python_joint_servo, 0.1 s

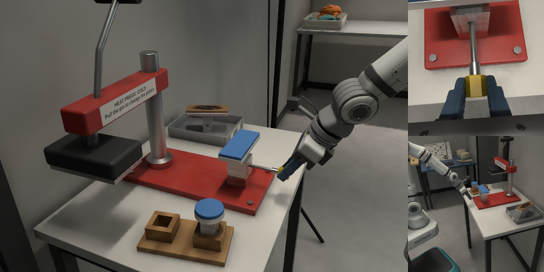R joints 19 -1 140 -20 10 25, 453 -147 79, 48 -23 -85, -42 -91 1, 25. Torso joints 350. Camera 615 509 506, 3 -89 -45, -100 -2 -3
arm.servo_j([0.325, -0.023, 2.439, -0.349, 0.182, 0.430])
arm.gripper.move(0.025)
torso.move(0.350)

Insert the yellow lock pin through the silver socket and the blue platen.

arm.servo_j([0.325, -0.015, 2.432, -0.354, 0.180, 0.436])
arm.gripper.move(0.000)
